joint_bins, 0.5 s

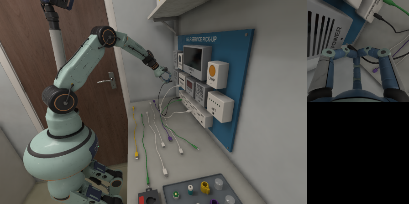R joints -38 36 79 135 -37 69, 588 359 211, 57 0 -82, -82 2 -57, 2, tips 0 -10 130, 9 1 134, -8 1 135. Torso joints 255. Base. Camera 319 -678 539, 12 90 -42, 98 -17 -9

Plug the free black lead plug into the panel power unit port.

130 131 121 133 125 123 0 128 128 128 128 128 128 127 128 128 128 128 128 128
